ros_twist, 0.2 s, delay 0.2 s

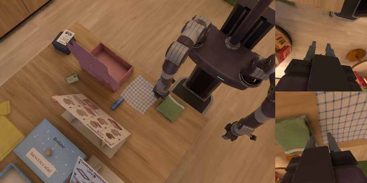R 381 -153 35, 0 0 -100, 1 -100 0, 44. L 339 297 123, 0 0 -100, -100 -2 0, 36. Base. Camera 873 13 1355, -30 -21 -93, -64 76 4

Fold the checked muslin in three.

right_twist: {linear: {x: 0.022, y: 0.007, z: 0.066}, angular: {x: -0.01, y: 0.01, z: 0.50}}
right_gripper: {position: 0.044}
left_twist: {linear: {x: 0.042, y: -0.097, z: -0.010}, angular: {x: 0.00, y: 0.00, z: 0.00}}
left_gripper: {position: 0.036}
cmd_vel: {linear: {x: 0.000, y: 0.000}, angular: {z: 0.00}}
